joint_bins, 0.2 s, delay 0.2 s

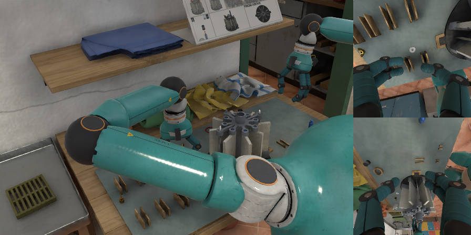R joints 102 94 -52 116 119 -90 -128, 428 -252 193, 0 26 -97, -100 0 0, 53, tips 0 -36 145, 12 35 146, -12 35 146. L joints 131 83 -92 126 -72 82 -45, 414 211 126, -1 0 -100, -38 -93 0, 32, tips 0 25 129, 12 -24 130, -12 -24 130. Torso joints 379. Base. Camera -257 574 753, 74 -41 -53, -51 -86 -6

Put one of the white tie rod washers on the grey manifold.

128 128 128 128 128 128 128 108 128 128 128 128 128 128 128 128 128 123 127 130 129 124 126 101 64 128 128 128 128 128 128 128 128 128 128 128 128 128
